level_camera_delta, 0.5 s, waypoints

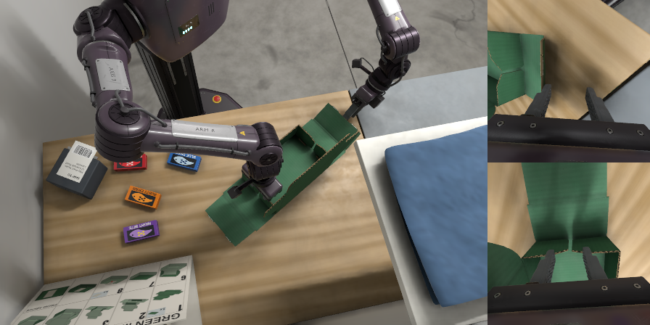R 54 974 260, 1 100 -2, -65 3 76, 43. L 347 1012 516, -40 85 -35, 64 53 55, 54. Base. Camera 1054, 1 94 33, 100 -1 0

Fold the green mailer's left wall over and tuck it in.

R501509498500500500501 L476498483499499502501 B500500500
